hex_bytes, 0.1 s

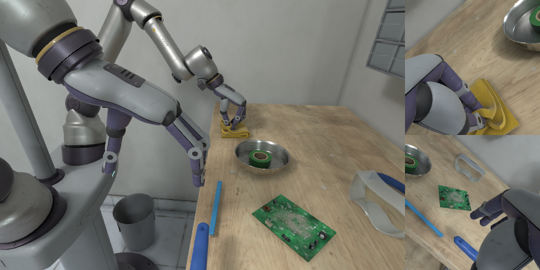R -71 184 255, 0 100 0, 100 0 2, 106, tips 16 -12 136, 28 115 137, 6 116 138, -18 116 134. L 103 337 705, 0 100 0, -99 0 12, 0, tips 17 -40 138, 23 -57 139, 5 -56 138, -12 -53 133. Camera 372, 0 47 88, 100 0 0

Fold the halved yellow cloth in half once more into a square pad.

8008008008008008000008008008008008008008008008008008008007FC7FF7F9800800800FFF800800800800800800800800800800800800
